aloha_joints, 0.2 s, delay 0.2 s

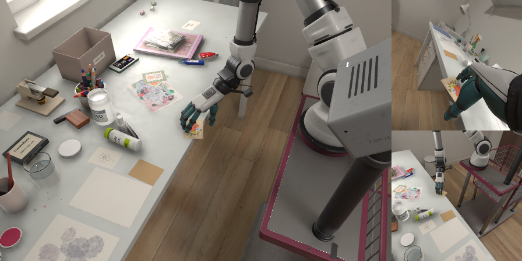R joints 31 45 12 141 -71 -44 -10, 660 -77 11, 13 20 -97, 56 80 24, 88, tips 15 -2 126, 21 100 126, 4 102 126, -12 99 122. Camera 379 582 764, 28 -62 -74, -91 -41 0
[0.549, 0.792, 0.205, 2.456, -1.241, -0.773, -0.175, 0.92, 0.015, -0.002, 0.126, 0.021, 0.100, 0.126, 0.004, 0.102, 0.126, -0.012, 0.099, 0.122]

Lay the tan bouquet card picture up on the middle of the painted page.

[0.669, 0.998, 0.223, 2.446, -1.304, -1.051, -0.356, 0.78, 0.015, 0.006, 0.125, 0.021, 0.090, 0.126, 0.004, 0.090, 0.125, -0.012, 0.089, 0.122]
